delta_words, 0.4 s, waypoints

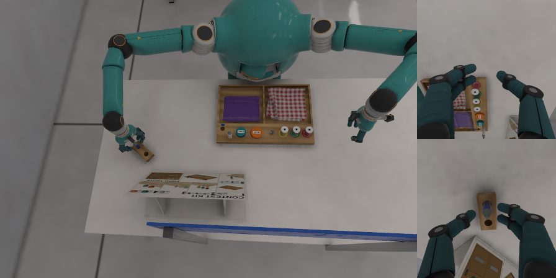R -427 1144 429, 0 100 0, 68 0 73, 38, tips 0 -28 146, 12 27 147, -12 27 146. L 446 1042 413, 0 100 0, -13 0 -99, 36, tips 0 27 146, 12 -26 147, -12 -27 146. Base. Camera 1216, -9 93 36, 100 9 0

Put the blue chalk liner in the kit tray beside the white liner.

R down 14 near 1 tipaway 0t500500500i500500500m500500500 L right 0 open 1t500500500i500499500m500500500
